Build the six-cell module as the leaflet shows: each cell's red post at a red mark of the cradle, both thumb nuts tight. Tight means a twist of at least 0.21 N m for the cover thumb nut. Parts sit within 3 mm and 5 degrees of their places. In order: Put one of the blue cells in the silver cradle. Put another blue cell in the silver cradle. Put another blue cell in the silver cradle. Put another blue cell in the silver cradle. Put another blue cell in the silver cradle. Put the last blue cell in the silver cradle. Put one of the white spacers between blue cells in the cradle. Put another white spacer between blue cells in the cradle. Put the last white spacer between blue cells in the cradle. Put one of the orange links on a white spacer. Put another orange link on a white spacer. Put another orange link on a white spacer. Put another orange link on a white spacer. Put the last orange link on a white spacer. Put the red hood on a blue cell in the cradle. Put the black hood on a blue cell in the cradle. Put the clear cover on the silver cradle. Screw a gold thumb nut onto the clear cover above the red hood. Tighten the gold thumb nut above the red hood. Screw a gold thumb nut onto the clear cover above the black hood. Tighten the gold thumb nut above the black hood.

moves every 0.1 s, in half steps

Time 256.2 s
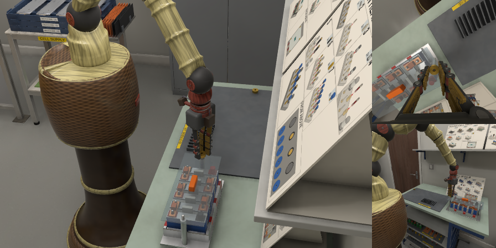C537 R505742545500600501575500566025e455599599

R503496499496614498500
R503496499498614499500
R503496499498614499500
R501496498497612501500
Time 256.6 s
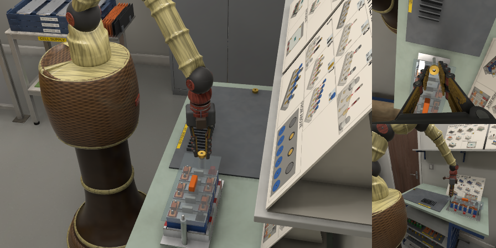C537 R506742545500600501600500491025e455599599

R501496498497612501500
R501496498497614501500
R501496498498614499500
R499496497498612499500
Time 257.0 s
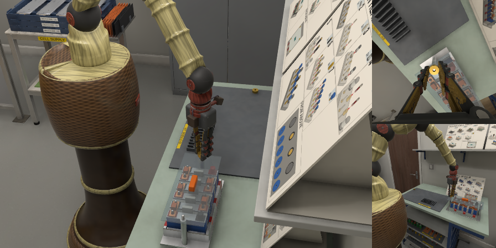C537 R506742545500600500563500422025e455599599

R499496497498612499500
R498496499497614501500
R498496499497614501500
R498496499497610501500
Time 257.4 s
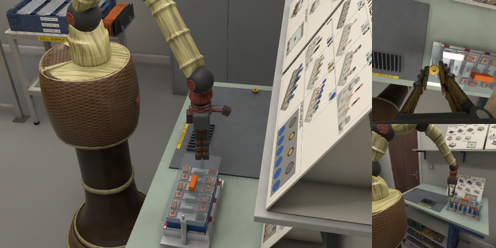C537 R506742545500600500488500401025e455599599

R498494499498590499500
R497494501498566499510
R497494501498538499509
hold
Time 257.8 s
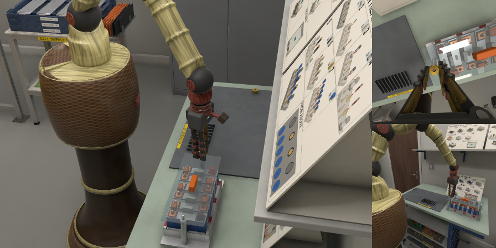C537 R506742545500600500450501414025e455599599

hold
Re512502492
hold
R498498504500496500500
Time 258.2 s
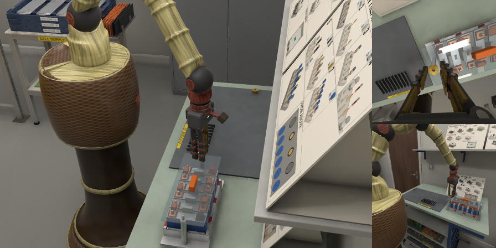C537 R506742545500600500450500413034e455598599

R499498502500484500500
R499498502500464500500
R499498502500432500500
R497498503500404500500
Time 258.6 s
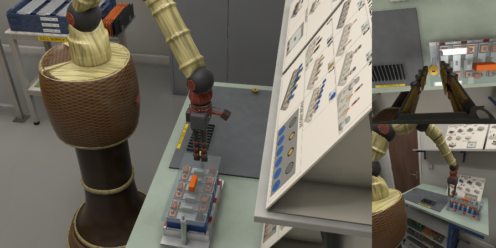C537 R506742544500600500483500401034e455599599

R497496503500390500500
R497496503500388500500
R498496504500388500500
R498496504500388500500
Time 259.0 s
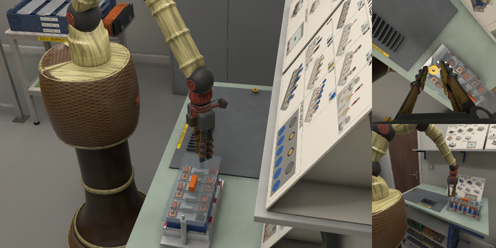C537 R506742545500600500559500419034e455599599

R499496502500388500500
R497496501500388500500
R497496501500388500500
R497496503500388500500
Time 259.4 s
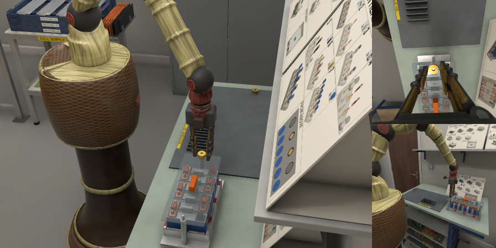C537 R506742544500600499599500486034e455598599

R498496504500388500500
R498496504502388501500
R499496502502388501500
R497498501500388500500
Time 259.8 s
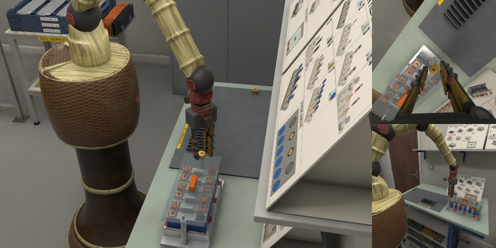C537 R506742545500600500579500562034e455599599

R497498501500388500500
R497496503500388500500
R498494504500388500500
R498496504500388500500
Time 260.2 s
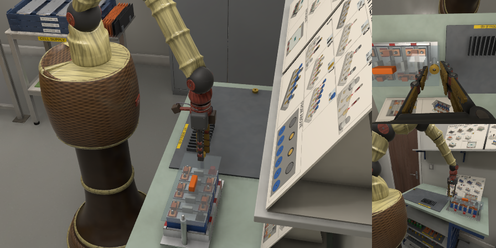C537 R506742545500600500511500599034e455598599

R499496502500386500500
R499498502500386500500
R499496502500388500500
R498496504500388500500
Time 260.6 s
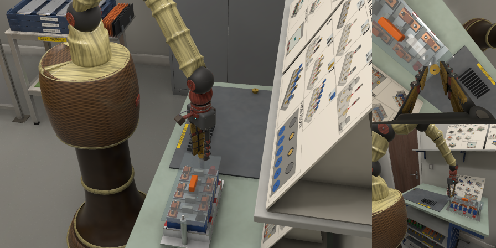C537 R506742545500600500435500576034e455599599

R497496503500388500500
R497496503500392500500
R497496501500410500500
R499496502500434500500
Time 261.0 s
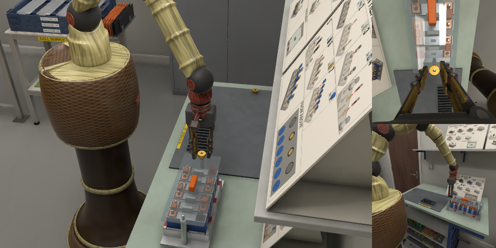C537 R506742544500600499401500516034e455598599

R498496504500464500500
R498496504
hold
R499496502500500500481
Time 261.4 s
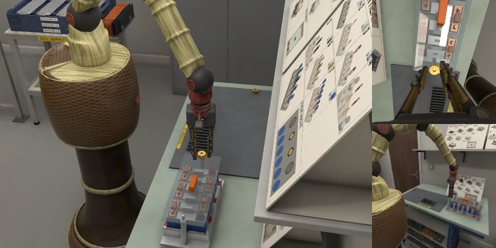C537 R506742545500600499400500506034e455598599

hold
hold
R497496503
hold
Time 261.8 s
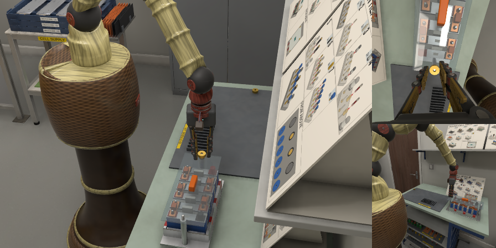C537 R506742545500600500400500506027e455599599

hold
R499496502
hold
hold
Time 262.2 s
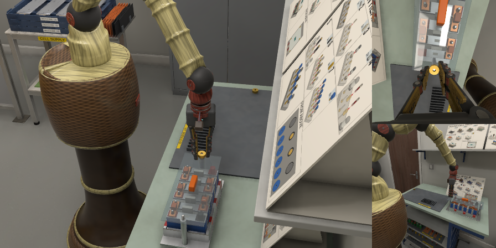C537 R506742545500600500400500506025e455599599

hold
R499496502500518500500
R499496502500538500500
R499496502500570500500
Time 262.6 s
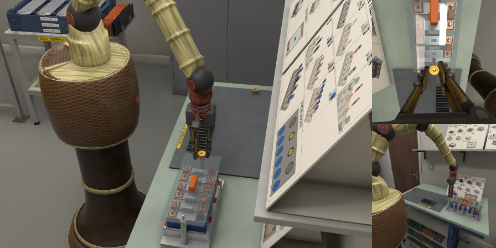C537 R506742545500600500403500524025e455599599

R499496502498596499500
R499496502498610499500
R499496502498612499500
R499496502500612500500
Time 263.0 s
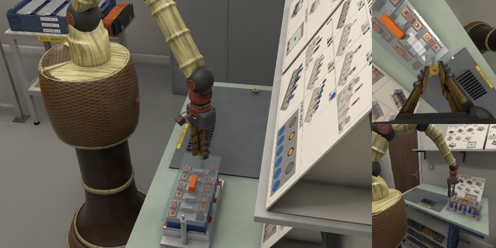C537 R506742545500600500447500585025e455599599

R499496502498614499500
R499496502498614499500
R499496502499612497500
R499496502499612497500
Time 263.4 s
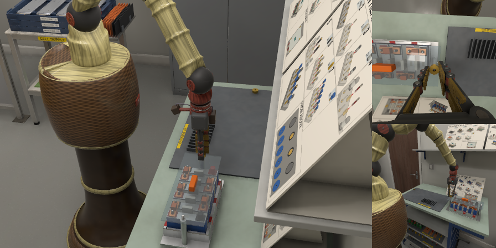C537 R506742545500600500524500597025e455599599

R499496502498614499500
R501496503500614500500
R502494501500612500500
R502494501498612499500
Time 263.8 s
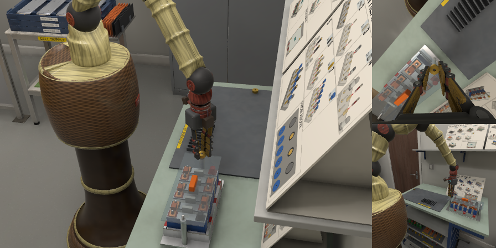C537 R506742545500600501587500550025e455599599

R502494501498614499500
R502494501498614499500
R502494501498612499500
R502494501498612499500
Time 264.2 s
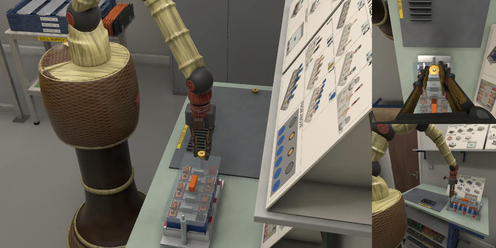C537 R506742545500600500596500472025e455599599

R502494501498614499500
R502494501498614499500
R502494501498612499500
R500494500498612499500
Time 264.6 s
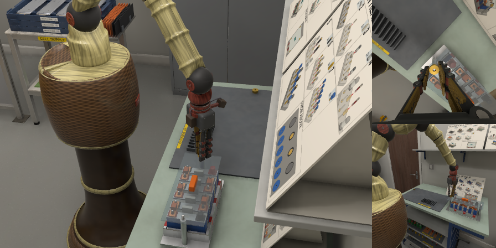C537 R506742545500600500547500412025e455599599

R500494500498614499500
R500494500498614499500
R500494500497608501500
R500494500497590501500
